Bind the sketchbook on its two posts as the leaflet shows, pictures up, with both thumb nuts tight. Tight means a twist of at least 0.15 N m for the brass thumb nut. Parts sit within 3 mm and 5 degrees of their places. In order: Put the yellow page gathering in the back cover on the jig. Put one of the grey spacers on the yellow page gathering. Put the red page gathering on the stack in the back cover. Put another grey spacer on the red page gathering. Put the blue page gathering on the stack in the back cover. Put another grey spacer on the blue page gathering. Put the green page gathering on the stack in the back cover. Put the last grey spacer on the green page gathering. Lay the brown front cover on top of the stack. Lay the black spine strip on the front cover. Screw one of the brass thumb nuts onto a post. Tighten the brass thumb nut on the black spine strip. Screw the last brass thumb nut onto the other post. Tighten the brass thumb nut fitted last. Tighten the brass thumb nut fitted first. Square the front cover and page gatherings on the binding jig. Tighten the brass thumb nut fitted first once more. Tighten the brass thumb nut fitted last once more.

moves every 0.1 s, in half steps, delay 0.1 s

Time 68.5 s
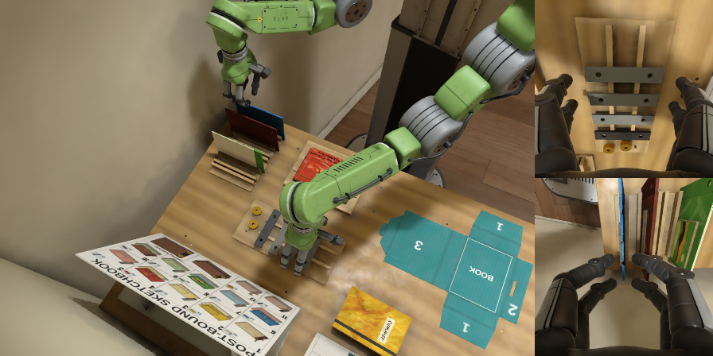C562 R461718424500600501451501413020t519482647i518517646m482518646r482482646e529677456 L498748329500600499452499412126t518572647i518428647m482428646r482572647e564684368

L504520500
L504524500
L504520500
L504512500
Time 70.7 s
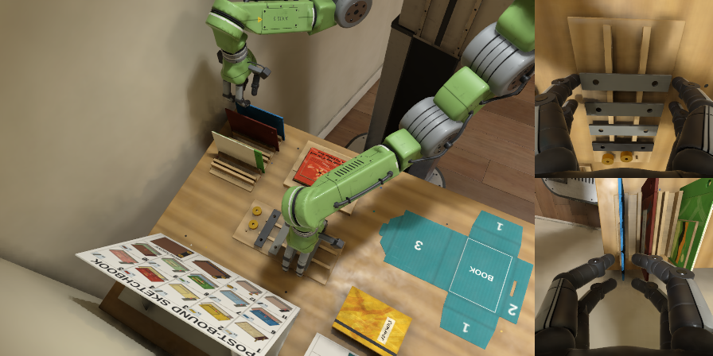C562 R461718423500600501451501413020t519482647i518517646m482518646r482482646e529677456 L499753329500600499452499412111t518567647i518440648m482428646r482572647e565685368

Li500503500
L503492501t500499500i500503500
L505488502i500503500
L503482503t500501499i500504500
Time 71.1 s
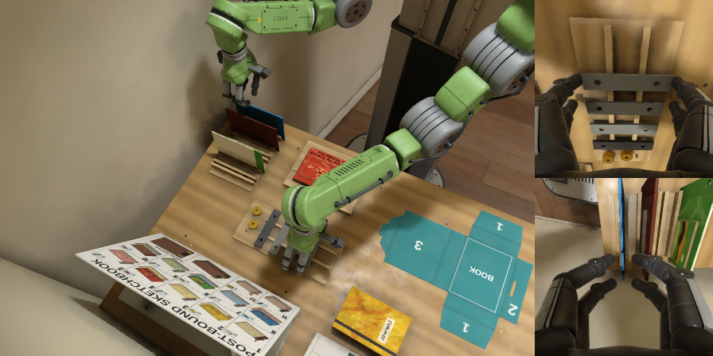C562 R461718423500600501451501413020t519482647i518517646m482518646r482482646e529677456 L499752329500600499452499412107t518566648i518442648m482428646r482572647e565685369

L505476507
L508452514
L518430527t500499500
L530430546
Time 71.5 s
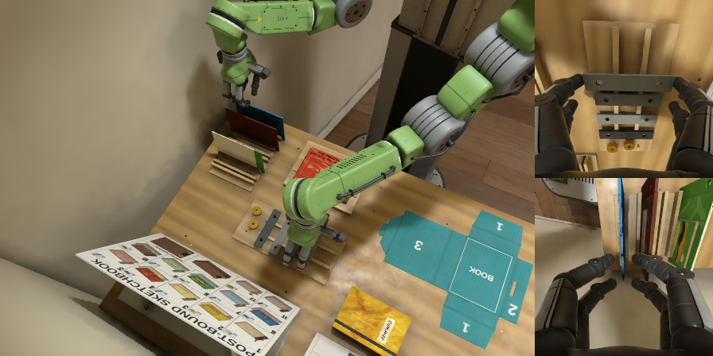C562 R461718423500600501451501413020t519482647i518517646m482518646r482482646e529677456 L500745331499600499452499412107t518567646i518444648m482428646r482572647e566685370

L543446562
L549464571
L548476573
L547490578
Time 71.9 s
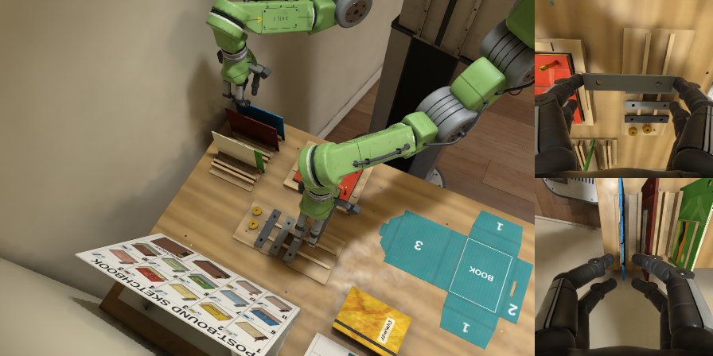C562 R461718424500600501451501413020t519482647i518517646m482518646r482482646e529677456 L508734343499600498452498412107t518567646i518444648m482428646r482572647e575687377

L550500579
L553506580
L553508580
L551508576
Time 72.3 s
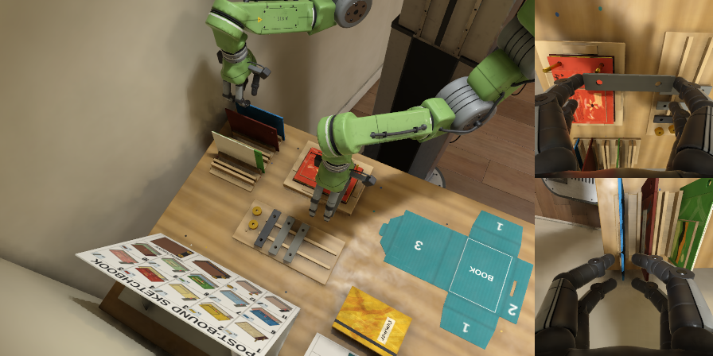C562 R461718423500600501451501413020t519482647i518517646m482518646r482482646e529677456 L518734359499600498452498412107t518567646i518444648m482428646r482572647e586691385

L549510571
L536516550
L521522530
L510518518
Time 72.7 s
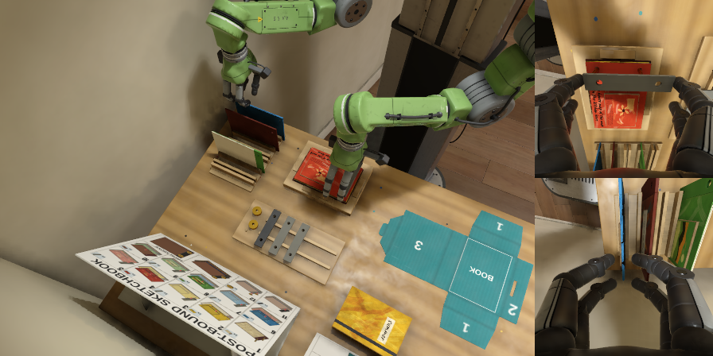C562 R461718424500600501451501413020t519482647i518517646m482518646r482482646e528677456 L526737371499600498452498412107t518567646i518444648m482428646r482572647e598693390

L506512510
L502506506
hold
hold
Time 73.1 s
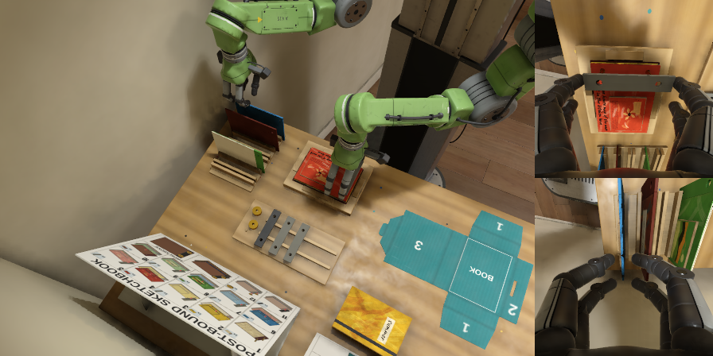C562 R461718423500600501451501413020t519482647i518517646m482518646r482482646e528677456 L526739373500600499452499412107t518567646i518444648m482428646r482572647e600693390

hold
L503498501
L503496501
L503496503
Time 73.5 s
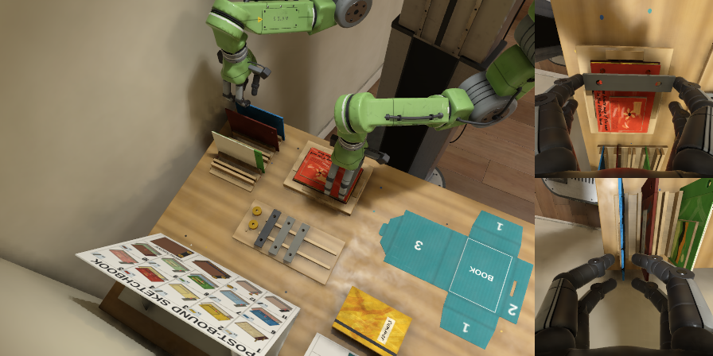C562 R461718423500600501451501413020t519482647i518517646m482518646r482482646e528677456 L526739373500600499452499412107t518567646i518444648m482428646r482572647e600693390

L503496503
L504496505
L504496505
L504500505
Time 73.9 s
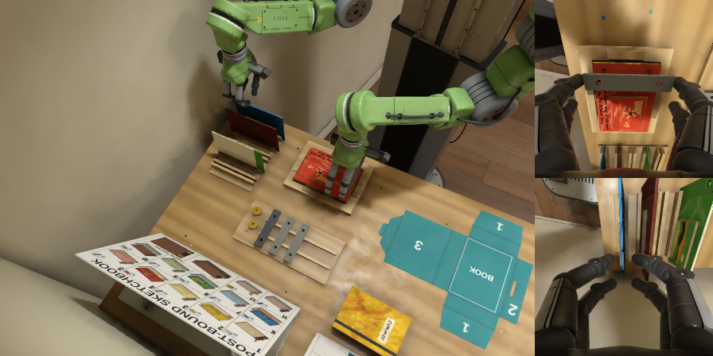C562 R461718423500600501451501413020t519482647i518517646m482518646r482482646e528677456 L527738374500600499452499412107t518567646i518444648m482428646r482572647e600693390

L503504501
L502508499
L502508499
L502506499
